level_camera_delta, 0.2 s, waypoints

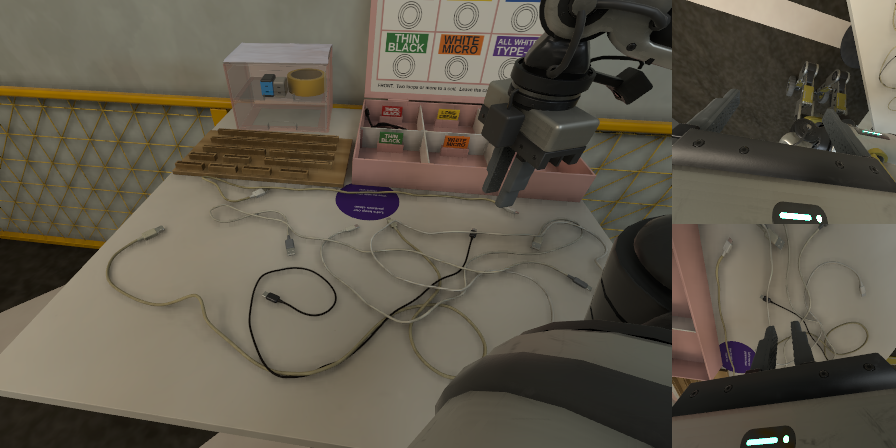R 210 244 336, 1 100 5, 23 5 -97, 20. L -377 -48 -146, 0 100 0, 77 0 64, 110. Base. Head -40 42. Camera 364, 0 67 74, 100 0 0

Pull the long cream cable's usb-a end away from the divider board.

R448499515500454499500 L500500500 B500500500
